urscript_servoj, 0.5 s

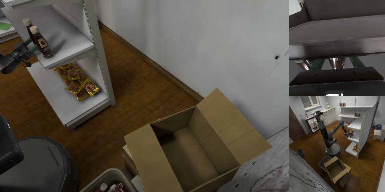R joints -66 69 81 60 -94 153, 497 419 736, 95 0 31, 0 100 -1, 80. Torso joints 255. Camera 398 -643 1328, 40 46 -79, 75 -66 0
servoj([-1.1455, 1.2107, 1.4064, 1.0496, -1.6427, 2.6628])
rq_move(70)
set_torso([0.255])

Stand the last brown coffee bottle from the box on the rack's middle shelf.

servoj([-1.2421, 1.1889, 1.4685, 1.1356, -1.7020, 2.6760])
